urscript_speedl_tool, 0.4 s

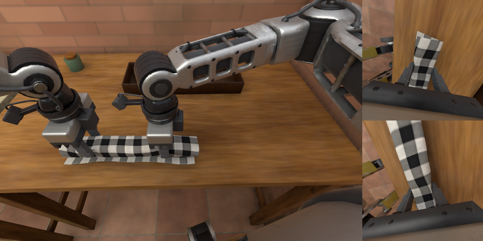R -40 373 228, 0 100 0, -1 0 100, 45. L -223 365 226, 1 100 1, -1 -1 100, 44. Base. Head -19 50. Camera 415, 0 77 64, 100 0 0

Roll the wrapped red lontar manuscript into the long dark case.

speedl(in_tool([-0.051, 0.135, -0.111, -0.13, 0.01, -0.14]), a=5) # right
rq_move(174) # right
speedl(in_tool([-0.051, 0.108, -0.109, -0.12, 0.01, -0.14]), a=5) # left
rq_move(175) # left
set_base([0.000, 0.000, 0.000])
set_head([0.00, 0.00])
